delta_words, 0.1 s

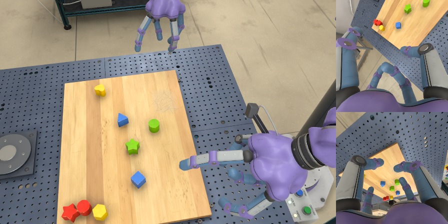R -12 713 844, -2 98 -22, 45 -18 -87, 71, tips 0 -45 179, 20 0 174, 0 46 180, -109 0 179. L 124 596 249, -60 79 6, 8 -2 100, 71, tips 0 45 179, 110 0 179, 0 -45 179, 19 0 133. Camera 899, 0 81 59, 100 0 0

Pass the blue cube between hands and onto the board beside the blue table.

R left 18 down 19 near 10 tipnear 8 ccw 5 tipleft 3 close 1t500500500i488500493m500499499r500500500 L left 14 up 4 near 3 tipnear 1 tipleft 1 close 1t500500500m500500500r505500488
